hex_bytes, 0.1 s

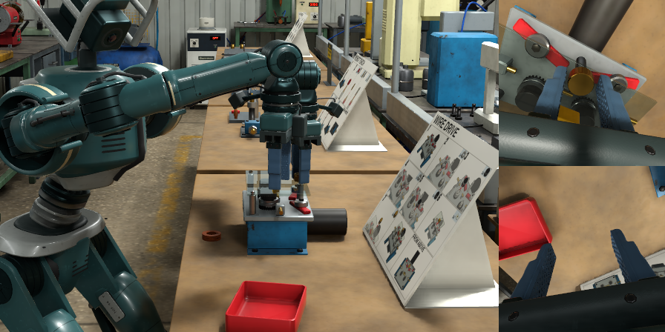R 56 358 1417, 0 100 0, 26 0 97, 61. L 110 420 1683, 0 100 0, 28 0 -96, 34. Base. Camera 554, 0 23 97, 100 -1 0

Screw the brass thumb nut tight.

8008008008008008007188018077FF7FB8047A6FFF800800800
